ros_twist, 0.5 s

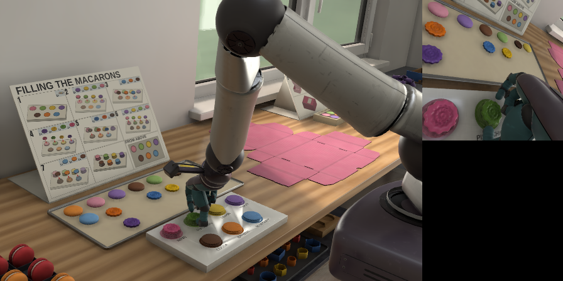R 538 -7 24, 0 0 -100, 84 -54 0, 29, tips 15 16 107, 16 78 108, 7 44 72, -10 40 62, -21 39 57. Camera -111 797 599, 57 -74 -34, -77 -63 7

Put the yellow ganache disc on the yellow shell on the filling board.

twist: {linear: {x: 0.098, y: -0.062, z: 0.055}, angular: {x: 0.00, y: 0.00, z: 0.00}}
gripper: {position: 0.029}
thumb: {thumb_x: 0.000, thumb_y: 0.000, thumb_z: 0.000}
index: {index_x: 0.000, index_y: 0.000, index_z: 0.000}
middle: {middle_x: 0.000, middle_y: 0.000, middle_z: 0.000}
ring: {ring_x: 0.000, ring_y: 0.000, ring_z: 0.008}
little: {little_x: -0.001, little_y: 0.001, little_z: 0.002}
